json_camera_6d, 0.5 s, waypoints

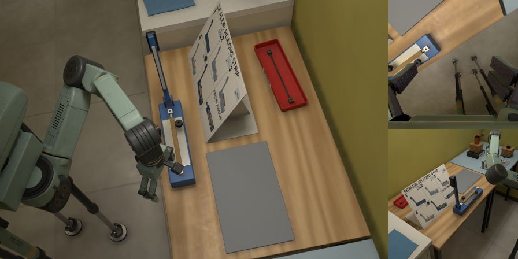R -94 141 1220, 11 49 86, -40 82 -41, 119. Base. Camera 1351, -12 -49 -86
{"arm": {"position": [-0.094, 0.141, 1.220], "rotation": [0.908, 0.301, -0.292, -0.404, 0.815, -0.415], "gripper": 0.119}, "base": [0.000, 0.000, 0.000]}

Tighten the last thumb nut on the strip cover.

{"done": true}
